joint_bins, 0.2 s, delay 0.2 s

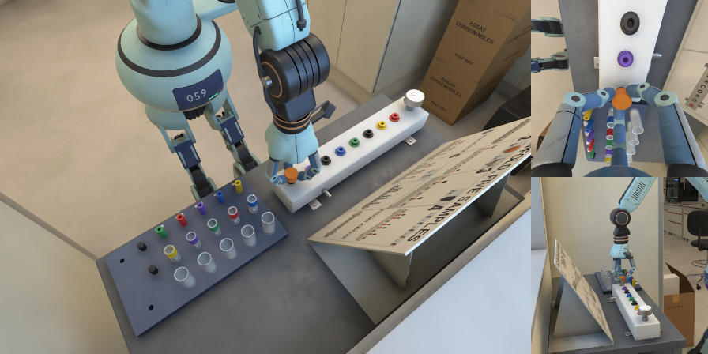R joints -1 30 107 0 36 25, 465 12 72, 0 0 -100, 91 -40 0, 20, tips 0 -15 145, 19 9 146, -16 9 146. Torso joints 280. Base. Camera 746 -204 592, -48 27 -83, 56 83 -5

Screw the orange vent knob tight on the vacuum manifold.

128 128 129 130 126 212 36 128 128 128 128 128 129 129 129 128 128 128 128 128
